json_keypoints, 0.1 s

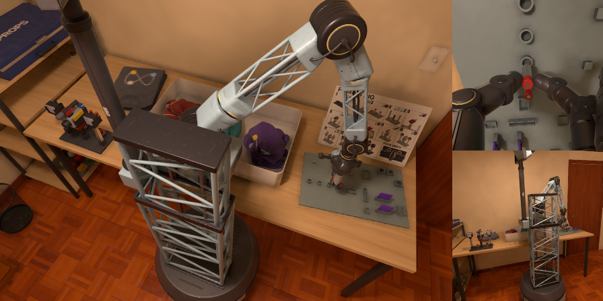R 312 -505 90, 7 0 -100, 100 6 7, 9, tips 0 -17 175, 30 102 174, 0 15 178, -30 95 176. Base. Camera -507 -310 1181, 57 22 -79, 36 -93 0
{"arm": {"points": [303.0, -505.1, 209.8, 297.2, -505.8, 89.0, 326.0, -504.1, 91.1], "thumb": [0.0, -17.3, 175.3], "index": [30.3, 102.1, 173.9], "middle": [0.0, 14.9, 177.7], "ring": [-30.3, 95.0, 175.9]}, "base": [0.0, 0.0, 0.000]}

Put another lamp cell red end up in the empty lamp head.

{"arm": {"points": [302.7, -506.2, 217.1, 301.2, -506.5, 96.7, 321.1, -505.3, 98.1], "thumb": [0.0, -9.9, 172.4], "index": [30.3, 108.0, 169.5], "middle": [0.0, 2.0, 172.5], "ring": [-30.3, 94.9, 175.9]}, "base": [0.0, 0.1, 0.000]}
